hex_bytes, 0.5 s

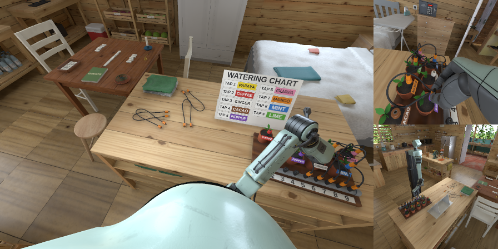R 536 600 314, 22 92 34, 83 1 -56, 0, tips 16 44 147, 22 68 149, 8 54 75, -14 52 67. Base. Camera 1575, 0 79 61, 100 0 0

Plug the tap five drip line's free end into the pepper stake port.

806807800800800800FFF800800800800800800800800800800800800800800800
